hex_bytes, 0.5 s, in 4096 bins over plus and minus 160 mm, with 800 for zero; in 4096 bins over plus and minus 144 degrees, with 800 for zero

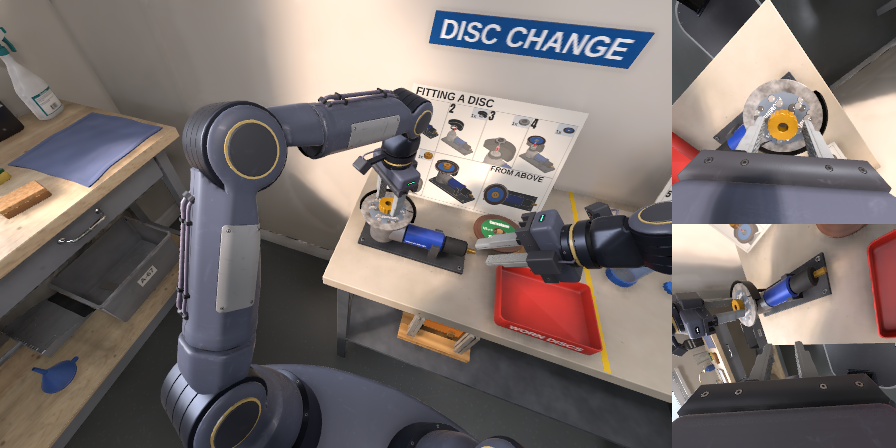R 280 437 290, -54 74 40, 60 67 -44, 30. L 122 487 465, 0 100 0, -42 0 91, 54. Camera 623, 0 77 63, 100 0 0

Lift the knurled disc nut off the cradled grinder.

800800800800800800B917FF7FC80B8007FDB53831
